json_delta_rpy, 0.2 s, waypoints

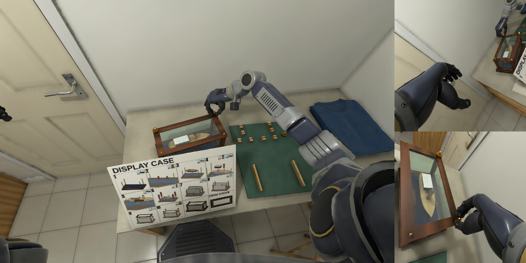R 582 -159 979, 1 0 -100, 52 86 1, 10, tips 15 34 124, 23 57 125, 6 62 125, -10 41 65, -21 39 58. L 375 412 1260, 18 -11 -98, -85 49 -21, 66, tips 15 -6 125, 21 -87 125, 4 -87 125, -12 -88 122, -27 -89 109. Base. Head -9 56. Camera 100 -9 1578, 55 -8 -83, -15 -99 0

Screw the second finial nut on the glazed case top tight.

{"right": {"position": {"x": -1.2, "y": 0.0, "z": -15.6}, "rotation": {"roll": -0.2, "pitch": 0.3, "yaw": -4.6}, "grip": 0.00, "thumb": {"thumb_x": 0.5, "thumb_y": 4.8, "thumb_z": -1.4}, "index": {"index_x": 0.1, "index_y": 0.5, "index_z": 0.1}, "middle": {"middle_x": 0.3, "middle_y": -1.8, "middle_z": 0.4}, "ring": {"ring_x": 0.0, "ring_y": 0.3, "ring_z": 0.0}, "little": {"little_x": 0.0, "little_y": -0.2, "little_z": 1.0}}, "left": {"position": {"x": 1.3, "y": -0.2, "z": -0.6}, "rotation": {"roll": 0.0, "pitch": 0.1, "yaw": 0.0}, "thumb": {"thumb_x": 0.1, "thumb_y": 0.0, "thumb_z": 0.0}, "index": {"index_x": 0.0, "index_y": 0.2, "index_z": 0.0}, "middle": {"middle_x": 0.0, "middle_y": -0.3, "middle_z": 0.0}, "ring": {"ring_x": 0.3, "ring_y": -0.4, "ring_z": 0.0}, "little": {"little_x": -0.3, "little_y": -1.0, "little_z": -0.3}}}
